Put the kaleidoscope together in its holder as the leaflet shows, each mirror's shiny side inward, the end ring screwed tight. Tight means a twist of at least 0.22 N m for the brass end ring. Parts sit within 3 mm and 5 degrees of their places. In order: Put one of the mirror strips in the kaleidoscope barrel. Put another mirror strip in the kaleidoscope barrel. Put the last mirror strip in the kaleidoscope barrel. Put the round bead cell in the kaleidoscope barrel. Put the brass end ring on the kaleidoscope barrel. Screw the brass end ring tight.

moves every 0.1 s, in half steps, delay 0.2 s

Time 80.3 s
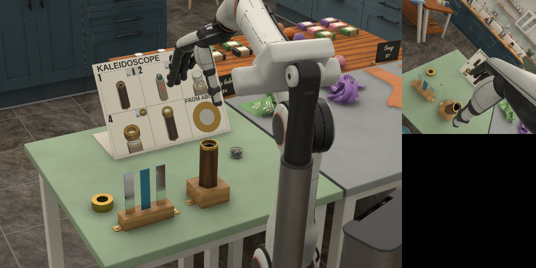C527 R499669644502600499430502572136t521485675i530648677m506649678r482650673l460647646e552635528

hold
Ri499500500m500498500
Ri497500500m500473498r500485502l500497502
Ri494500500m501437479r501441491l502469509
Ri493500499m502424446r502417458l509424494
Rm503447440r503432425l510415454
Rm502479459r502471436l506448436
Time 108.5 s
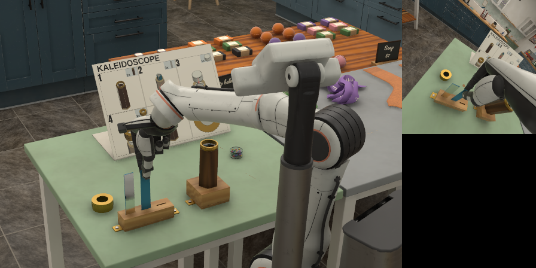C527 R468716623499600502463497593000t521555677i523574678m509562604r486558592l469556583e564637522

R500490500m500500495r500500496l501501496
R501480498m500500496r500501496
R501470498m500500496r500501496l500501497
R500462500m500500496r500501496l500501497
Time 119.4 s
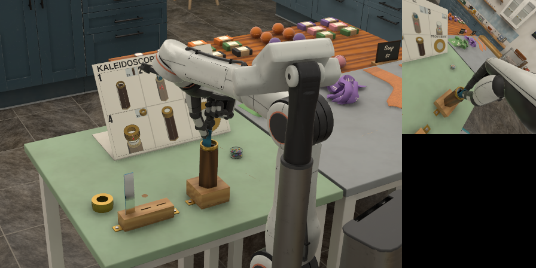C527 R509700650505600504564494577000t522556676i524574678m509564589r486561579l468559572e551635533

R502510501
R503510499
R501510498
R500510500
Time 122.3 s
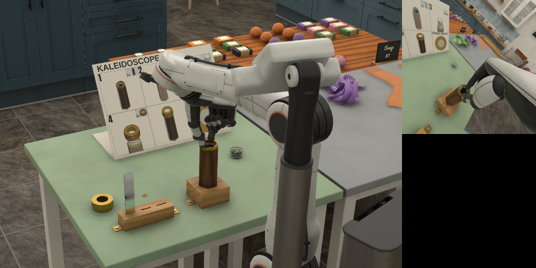C527 R509706649505600504564494577004t521548677i522585678m509562605r486557594l470555585e551635533

R481472487500498500500i500501500
R471476480500486500500
R462480475500474500500t500499500i500502500
R457484471497470501500t500497500i499503500
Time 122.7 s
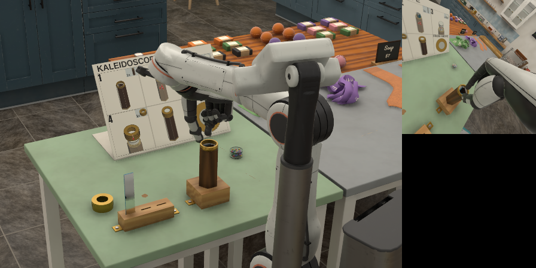C527 R506700648505600504562494578004t521548677i522585678m509562605r486557594l470555585e551635533

R451488469497468501500t500499500i499501500
R454490468499468502500t500497500i499503500
R456494466499468502500
R456496468499468504500
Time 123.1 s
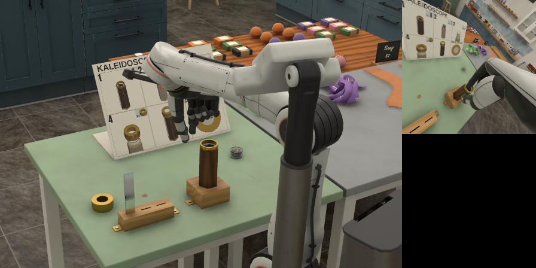C527 R495697641505600504542494591007t521546677i522587678m509562605r486557594l470555585e555635529

R453498470497468503500i500501500
R455498470497468501500
R456500468499468502500
R456500468499468504500
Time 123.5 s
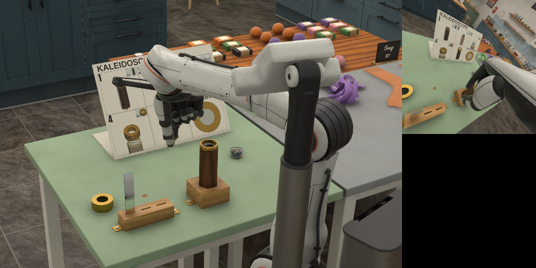C527 R485697634503600504519495598010t521544676i522588678m509562605r486557594l470555585e559636526

R456500468497470503500
R455504470497468503500
R455506472499468504500
R455508470499468504500
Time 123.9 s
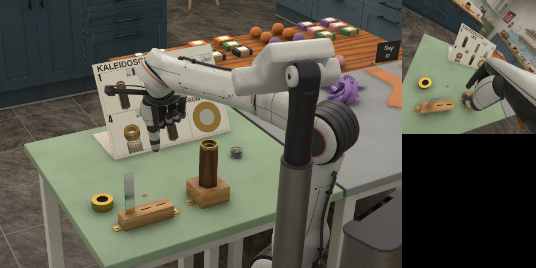C527 R474697627502600504495496600010t521544676i522588678m509562605r486557594l470555585e562636525

R454510468497468503500
R455516470497472503500
R460526474499476502500
R476542483499484502500
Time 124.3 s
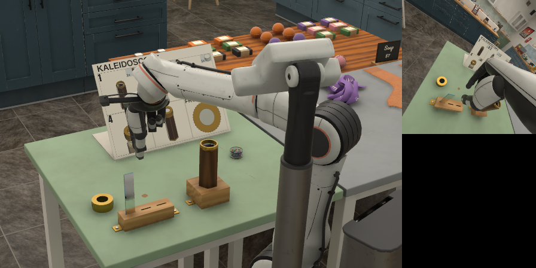C527 R463699620501600503471497596010t521544676i522588678m509562605r486557594l470555585e563637525

R492554493
R501556498
R502548501
R502534501
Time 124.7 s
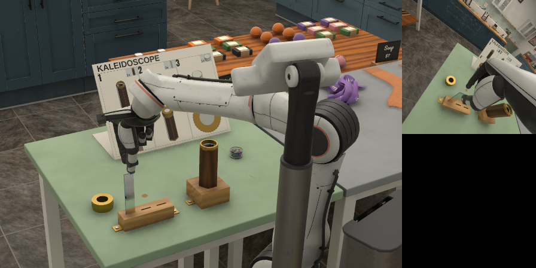C527 R458707617501600503462498592010t521544676i522588678m509562605r486557594l470555585e562636526

R502522501
R503512499
hold
hold
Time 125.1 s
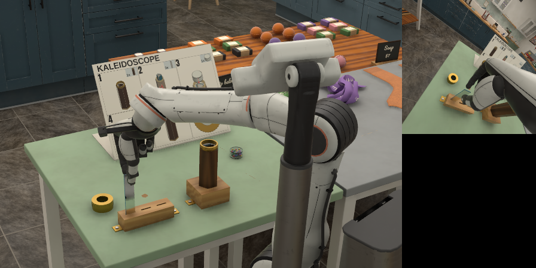C527 R458716617500600503462498593010t521544676i522588678m509562605r486557594l470555585e561636526

hold
R501500503t500502500i500498500
Rt500505500i500495500
R501498503i500495500
Rt500504500i501494500
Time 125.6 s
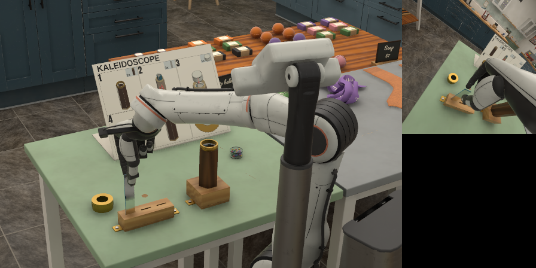C527 R458716617500600503462497593009t521545676i522587678m509562605r486557594l470555585e561636526

Rt500504500i501494500
Rt500504500i501494500
Rt500504500i501494500
Rt500504500i501495500
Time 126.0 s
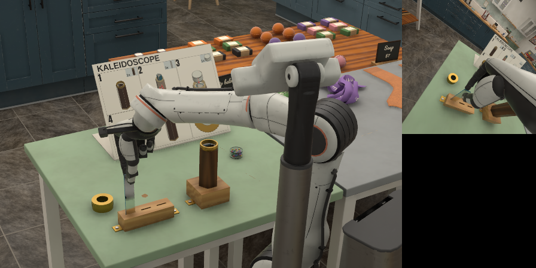C527 R458716618500600503462497593000t521551677i523580679m509562605r486557594l470555585e561636526

Rt500504500i500496500
Rt499500500i500498500
Rt501505498i501493497m500500499r500500499l500500499
Rt501511496i502487495m500500495r500500496l501500496
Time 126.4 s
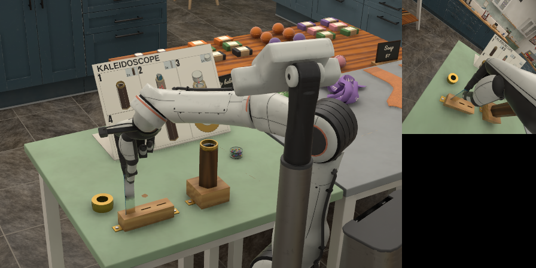C527 R458716618500600503462497593000t521554677i523576679m509562605r486557594l470555585e561636526

Rt502516494i502486494
R500500500t502518494i502490496m500500495r500500496l501501496
Rt502517494m500500496r500500496l501501496
R500492500t502517495m500500496r500500496e500492500
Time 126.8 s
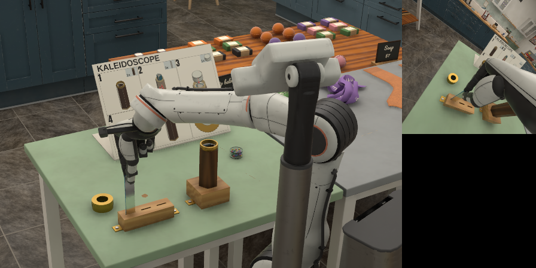C527 R458716618500600503462497593000t521552677i524570677m509562601r486557590l470555581e561636526

R502478501m500500496r500501496l500501497e501480498
R502462501m500500496r500501496l500501497e503466499
R502452501m500500496r500501496l500501497e503460499
R500450500i501491496m500500496r499501497l500501497e503460499
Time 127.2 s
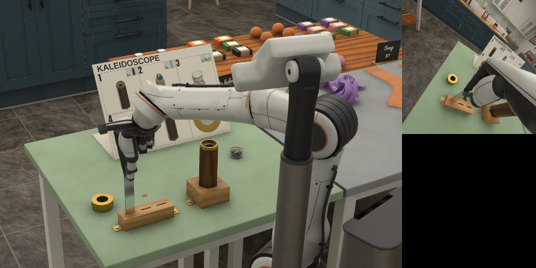C527 R458713618500600503462497593000t521552677i525570677m509562595r486557585l470557577e561634526

R503456499e501460498
R503458499i501492496m500501497r499502498l500501498e500460500
R502460501e500460500
R500462500e500460500
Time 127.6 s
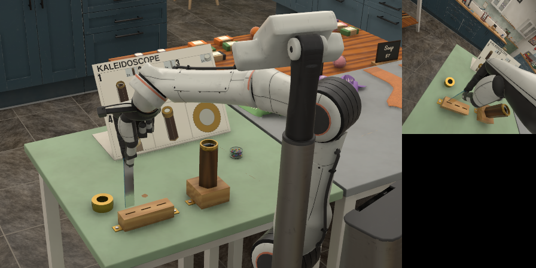C527 R458702617500600503462497593000t521552677i524570677m509562591r486558581l469558573e562625526

R502462501m500501500r500502499l500501500e500460500
R502460501e500460500
R502460501e500460500
R500462500e500460500
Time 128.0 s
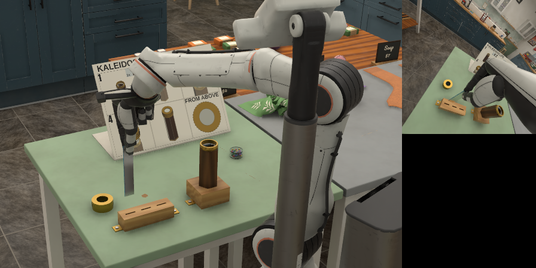C527 R458694618500600503462497593000t521552677i524570677m509563589r486560580l469560572e561617526

R500468500e500460500
R502482501e500470500
hold
hold
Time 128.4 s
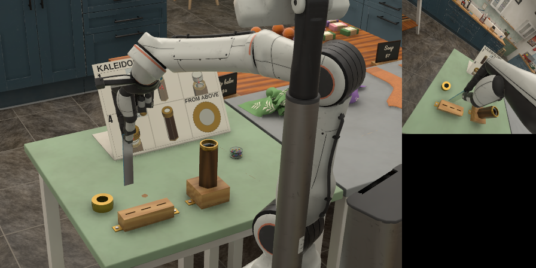C527 R458686618500600503462497593000t521552677i524570677m509564589r486561580l468560572e561608526

hold
hold
hold
R502490501t503518494i501493497
R504484501
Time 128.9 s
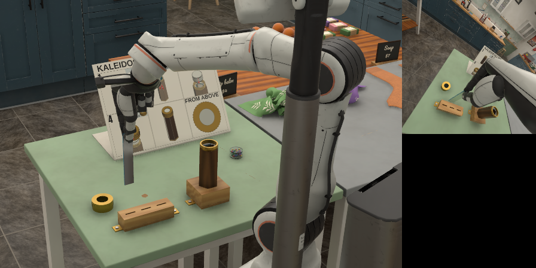C527 R458686618500600503462497593000t521552677i524570677m509564589r486561580l468560572e561606526

R508478503500508500500
R509476503500518500500
R511474506500524500500
R512470508500528500500
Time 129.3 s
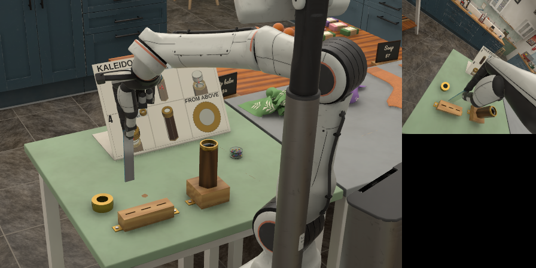C527 R459683618500600503465497594000t521552677i524570677m509564589r486561580l468560572e562606526

R515470511500530500500
R517470512498530499500
R519472513498530499500
R523474514499530497500
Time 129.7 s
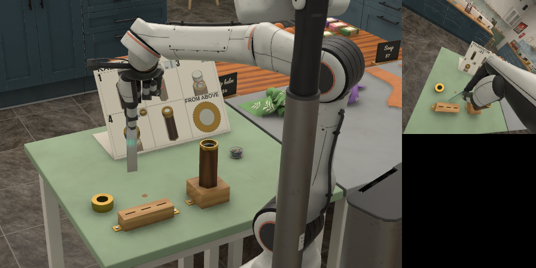C527 R462677620499600503485497599000t521552677i524570677m509564589r486561580l468560572e561606527

R524478517499530497500
R525480519501530498500
R526484517501530498500
R528488516499532497500
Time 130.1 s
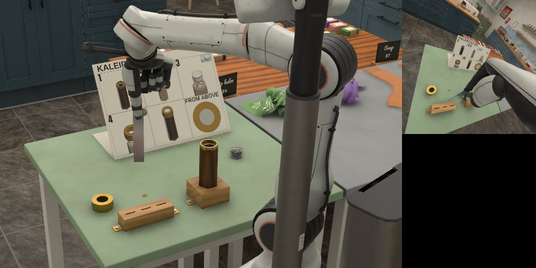C527 R467671623499600502507498600000t521552677i524570677m509564589r486561580l468560572e558606529

R528490518499532497500
R527494520499530497500
R529496520501530498500
R530496523501530498500
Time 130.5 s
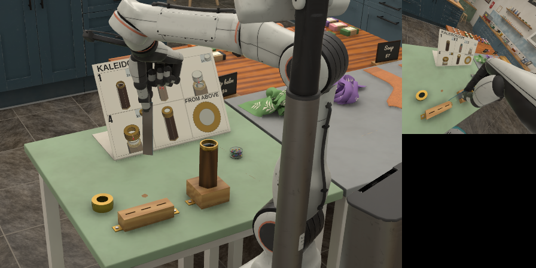C527 R473669627500600502531498595000t521552677i524570677m509564589r486561580l468560572e554605532

R529498520498530499500
R527498520498530499500
R529498520501530498500
R531498521501530498500
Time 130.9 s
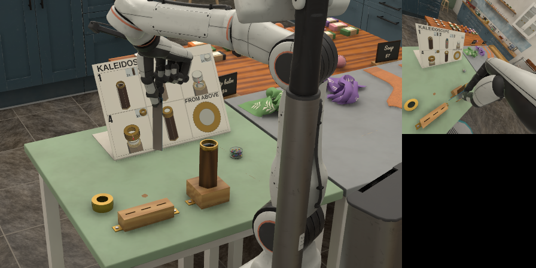C527 R479668631500600501552499586000t521552677i524570677m509564589r486561580l468560572e550605535

R533500520499530497500
R533500520498530499500
R532500519499530497500
R530498518501530498500
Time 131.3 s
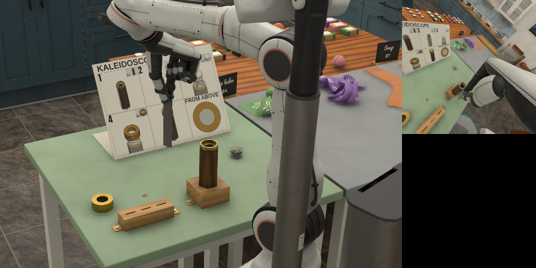C527 R486668635500600501570499571000t521552677i524570677m509564589r486561580l468560572e545605538

R530500518500530500500
R532500519498530499500
R530498518499530497500t503519494i501494498
R530500517499530497500
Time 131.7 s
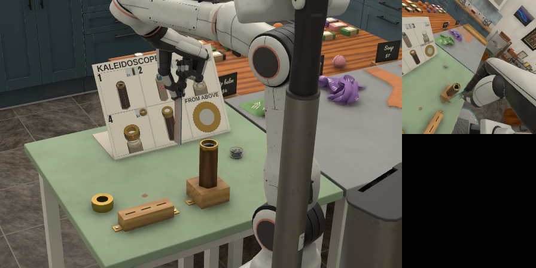C527 R493668639500600501585500553000t521552677i524570677m509564589r486561580l468560572e541606543

R531502515500530500500
R531502515500530500500
R531500515499530497500
R533500515499530497500
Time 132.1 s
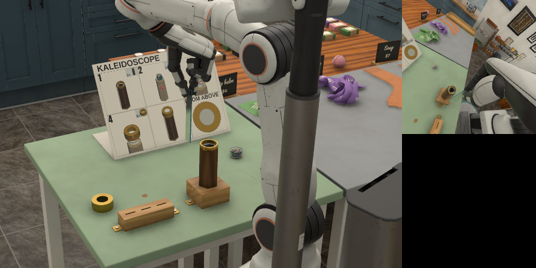C527 R500668643500600500595500532000t521553677i524572678m509564589r486561580l468560572e537607548

R533502515498530499500
R533502513500530500500
R533506515500530500500
R531506515498528499500t504518494i502492497
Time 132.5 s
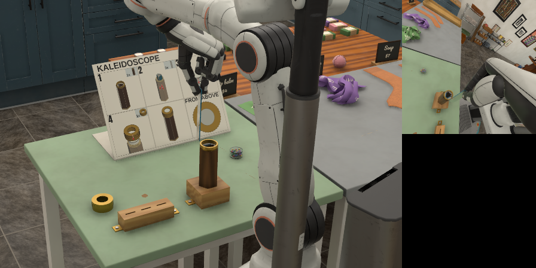C527 R507668646500600500600500509000t521553677i524572678m509564589r486561580l468560572e535609554

R527508513498524499500
R520508509500520500500
R516510508501512498500
R515510507
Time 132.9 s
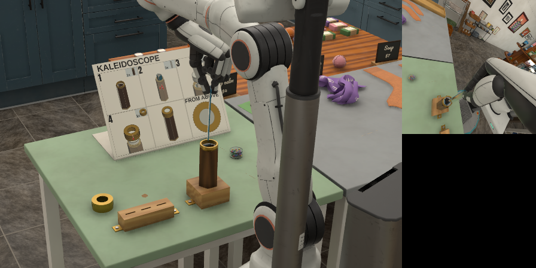C527 R514670649500600499599500488000t522553677i525571678m509564589r486561580l468560572e533611560

R507506504
hold
R501498498
hold
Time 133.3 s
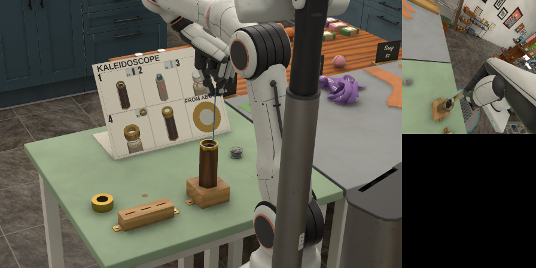C527 R516672651500600499598500482000t522553677i525571678m509564589r486561580l468560572e533612563

hold
hold
hold
R503498497
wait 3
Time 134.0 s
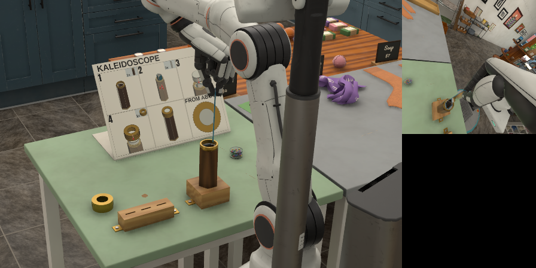C527 R516672651500600499598499482000t522553677i525571678m509564589r486561580l468560572e533612562

R501500498
R501502498
R500504500498500499500
R500506500
R500510500
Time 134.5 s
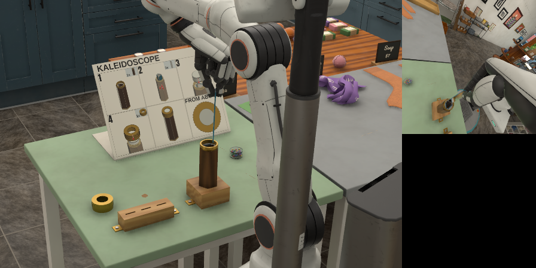C527 R516672651501600499598499482000t522553677i525571678m509564589r486561580l468560572e533612562

R499510497501500498500
R499510497
R499508497
R501506498
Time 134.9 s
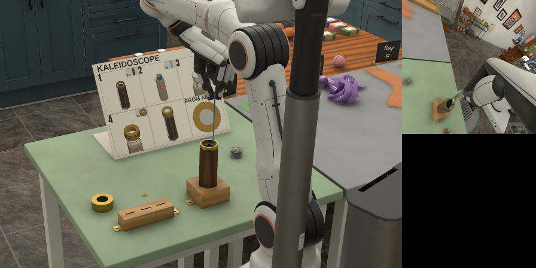C527 R516675651502600499598498482000t522553677i525571678m509564589r486561580l468560572e533612563

hold
R503500499
hold
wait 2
R503500497
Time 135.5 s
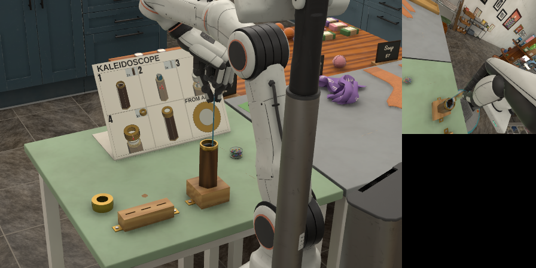C527 R516676651502600499598498482000t522553677i525571678m509564589r486561580l468560572e532612563

R504502495
hold
hold
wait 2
R503498499
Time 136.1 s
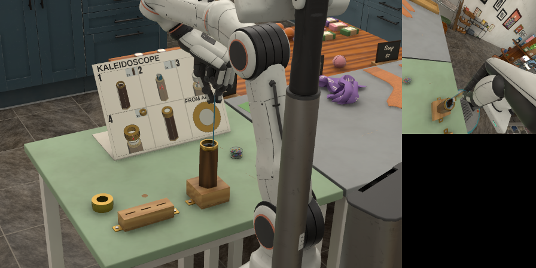C527 R516676650502600499598498482000t522553677i525571678m509564589r486561580l468560572e533612563

hold
R502500501
hold
R503502499
hold
R503502499
R501502498
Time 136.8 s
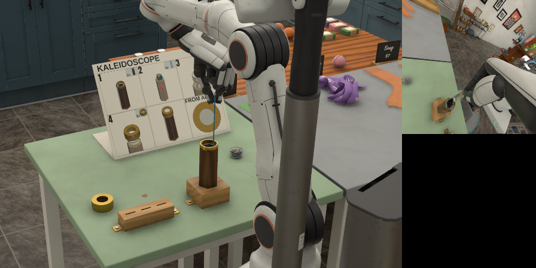C527 R516677651502600499598498482000t522553677i525571678m509564589r486561580l468560572e533612563

R501502498
R501502498
R503504497
R503504497
